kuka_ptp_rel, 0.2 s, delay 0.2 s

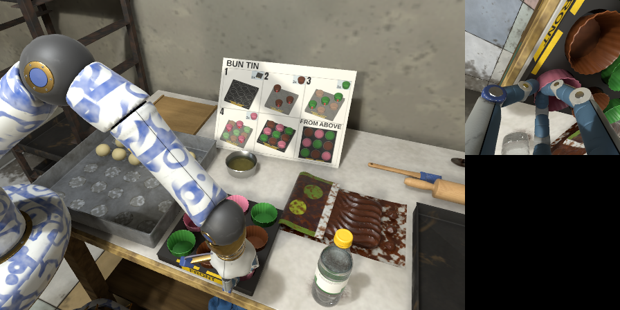R joints 58 49 -20 95 43 43 -109, 265 -473 43, 23 2 -97, 97 8 23, 1, tips 0 -13 146, 5 2 146, -6 3 146. Torso joints 557. Base. Camera -77 -647 706, 68 35 -64, 44 -90 -3

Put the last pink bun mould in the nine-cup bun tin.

GRIP(15.5)
SET_thumb({thumb_x 0.0, thumb_y -3.7, thumb_z 1.1})
SET_index({index_x 5.3, index_y 3.1, index_z 2.0})
SET_middle({middle_x -5.2, middle_y 3.3, middle_z 1.7})
